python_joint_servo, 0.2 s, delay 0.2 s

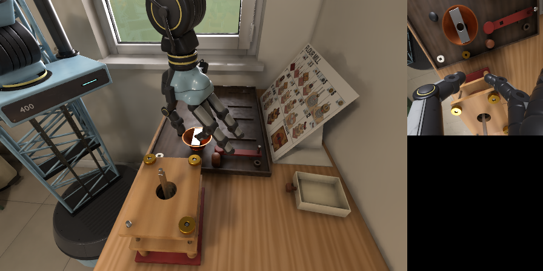R joints -14 26 1 112 -1 42 9, 642 155 1032, 1 0 -100, 99 12 1, 37, tips 0 -31 176, 30 124 157, 0 29 178, -30 124 157. Torso joints 555. Camera 912 -141 1364, -46 60 -66, 81 59 -3
arm.servo_j([-0.243, 0.460, 0.021, 1.950, -0.012, 0.725, 0.153])
arm.gripper.move(0.037)
arm.move_thumb(0.000, -0.031, 0.176)
arm.move_index(0.030, 0.124, 0.157)
arm.move_middle(0.000, 0.029, 0.178)
arm.move_ring(-0.030, 0.124, 0.157)
torso.move(0.555)

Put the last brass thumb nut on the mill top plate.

arm.servo_j([-0.206, 0.472, 0.093, 2.011, -0.062, 0.661, -0.066])
arm.move_index(0.030, 0.124, 0.158)
